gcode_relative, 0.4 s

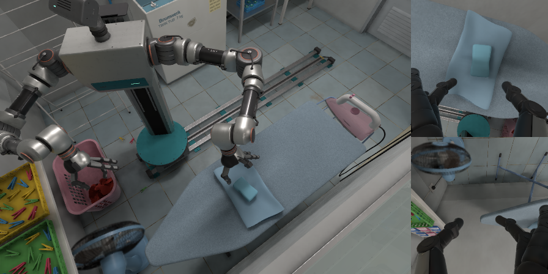R 591 -75 1052, 42 27 -87, -53 85 0, 60, tips 0 -40 145, 23 102 129, 0 38 147, -23 99 132. L 604 504 1020, 27 22 -94, 63 -77 0, 85, tips 0 52 145, 23 -103 129, 0 -50 147, -23 -98 133. Base. Camera 911 406 1913, -48 -2 -88, 8 99 -7

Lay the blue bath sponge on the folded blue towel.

T1 G91 G1 X0.0 Y0.0 Z0.0 A0.0 B0.0 C0.0 S60.5
T2 G91 G1 X-39.8 Y-34.2 Z41.7 A0.0 B0.0 C0.0 S84.7
T2 M100 (ring) 0.0 1.1 1.3
